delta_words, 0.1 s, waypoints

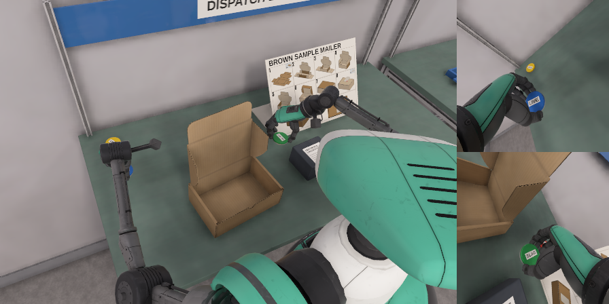R 233 834 829, -2 100 0, -96 -2 28, 47, tips 15 14 124, 21 76 126, 4 75 125, -12 69 122, -28 71 109. L -259 845 669, -1 100 0, 39 0 -92, 46, tips 15 -17 124, 21 -78 125, 4 -78 125, -13 -70 122, -28 -73 109. Base. Camera 1834, 5 74 67, 100 -7 0

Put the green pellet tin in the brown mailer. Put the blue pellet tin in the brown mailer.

R right 34 up 6 near 96 ccw 8 close 16t501515498i500490498m500495499r500500500l500500500 L right 46 up 19 near 72 tipright 1 close 14t501483497i499512498m501506499l500499500 B500500500
